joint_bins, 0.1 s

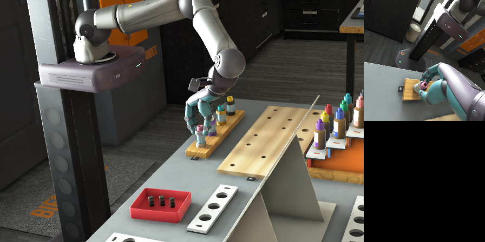R joints -12 78 -67 66 -129 -106 -27, 512 -159 66, 1 -4 -100, -94 34 -2, 21, tips 13 29 124, 24 64 125, 6 64 124, -10 41 59, -21 40 53. Torso joints 680. Base. Camera 1265 -1505 733, -48 79 -38, 87 49 -8

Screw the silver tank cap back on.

134 124 133 134 143 131 159 15 128 129 128 128 128 128 128 128 128 128 129 127 128 129 126 128 128 128 128
